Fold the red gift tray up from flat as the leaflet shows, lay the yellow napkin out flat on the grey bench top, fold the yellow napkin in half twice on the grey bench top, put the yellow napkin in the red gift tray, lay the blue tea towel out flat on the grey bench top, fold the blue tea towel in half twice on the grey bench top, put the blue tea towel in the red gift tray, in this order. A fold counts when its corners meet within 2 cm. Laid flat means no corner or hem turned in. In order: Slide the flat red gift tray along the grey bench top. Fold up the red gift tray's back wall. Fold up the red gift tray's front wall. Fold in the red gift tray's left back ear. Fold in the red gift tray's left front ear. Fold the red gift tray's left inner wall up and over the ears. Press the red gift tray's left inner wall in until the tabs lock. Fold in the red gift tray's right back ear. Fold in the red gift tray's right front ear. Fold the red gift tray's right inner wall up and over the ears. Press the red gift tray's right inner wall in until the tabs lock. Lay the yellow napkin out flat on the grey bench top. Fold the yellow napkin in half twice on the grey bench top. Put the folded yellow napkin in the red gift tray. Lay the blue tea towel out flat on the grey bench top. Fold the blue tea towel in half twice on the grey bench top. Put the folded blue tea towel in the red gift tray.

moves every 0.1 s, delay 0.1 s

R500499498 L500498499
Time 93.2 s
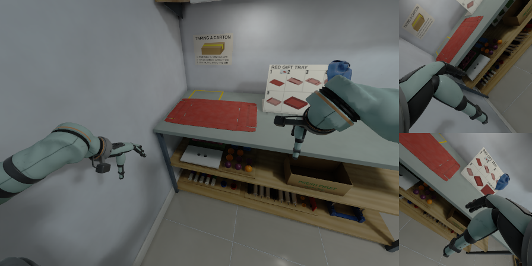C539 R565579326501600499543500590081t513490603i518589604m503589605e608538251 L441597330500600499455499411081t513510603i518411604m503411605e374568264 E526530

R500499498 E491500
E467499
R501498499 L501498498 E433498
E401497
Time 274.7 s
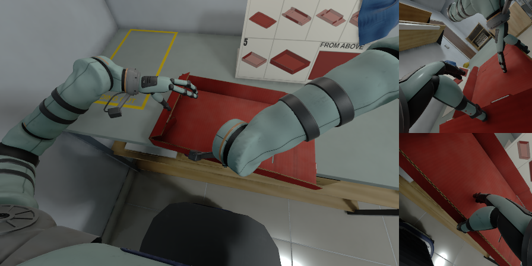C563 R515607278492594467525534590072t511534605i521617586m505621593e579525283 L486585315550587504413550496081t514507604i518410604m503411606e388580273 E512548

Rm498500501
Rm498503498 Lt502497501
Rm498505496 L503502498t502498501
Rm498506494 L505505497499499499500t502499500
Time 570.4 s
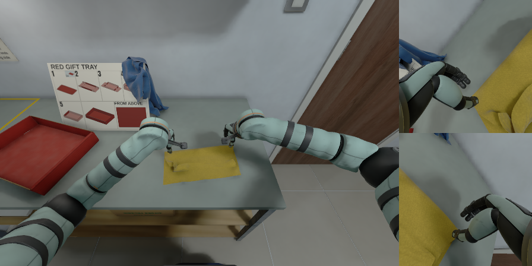C547 R533622347501600498483503598032t513517605i518561606m503562605e600570285 L476622341500600497503497400029t512481604i518440605m503440605e420602275 E500536

R498516504498503500500 L503517503497498500500
R499516502 L502517501
R499513500 L501514499500499499500
R500509499 L500509498
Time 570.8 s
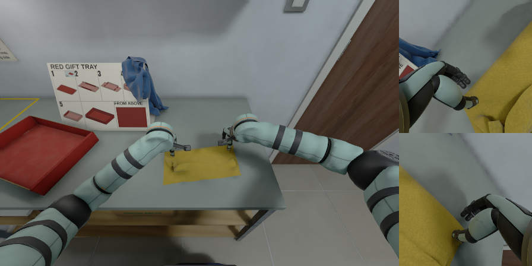C547 R532629349501600495485505599032t513517605i518562606m503562605e597573286 L477629342500600494505494400029t512481604i518440605m503440605e422603274 E500536

R500504499500500499500 L499504499
hold
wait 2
L500499499
R500499498 L500500499
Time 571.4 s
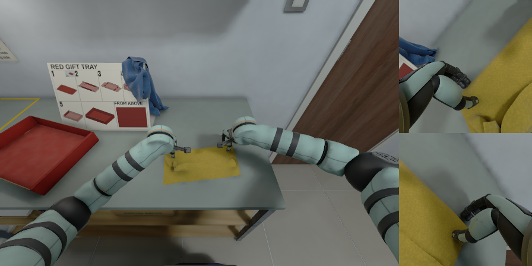C547 R532631349502600495485505599033t513517605i518562606m503562605e597575286 L477631342501600494506494400029t512481604i518440605m503440605e421604273 E500536

R500500498 L500500499
R500501499 L500500498
R500501499 L500501498
R500501499
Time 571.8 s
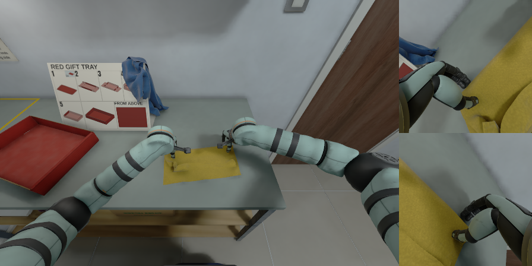C547 R532631349502600495485505599032t513517605i518562606m503562605e596575286 L477631342501600494506494400029t512481604i518440605m503440605e421604273 E500536

R500501499 Li500500501
Lm500500501
R500501499
Ri500500499
hold
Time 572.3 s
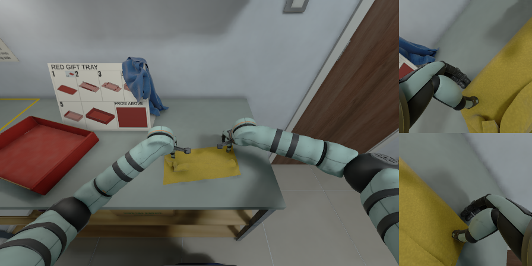C547 R532632349502600496485505599033t513517605i518562605m503562605e596576286 L477631342501600495506495400029t512482604i518440606m503440605e421604274 E500536

hold
L500501499m500499500
Rm501500501
R500501499501500501500i500500501 L500502499501500501500
R500502498504500501500 L500502498504500502500
R500502498504500500500 L500502498504500501500
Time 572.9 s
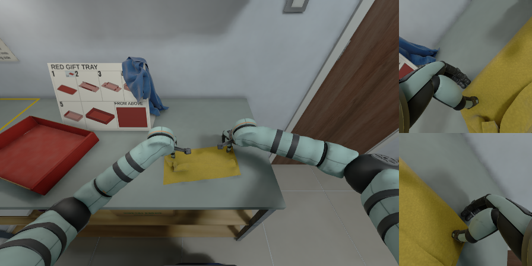C547 R532632349501600499485502599033t513517605i518562605m504562605e597576285 L477631342499600498506498400029t512481604i518440606m503440605e421605273 E500536

R500502499502500500500 L500501499502500500500
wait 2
Rt501499500
R500502499
Lt501501501
Li500500499
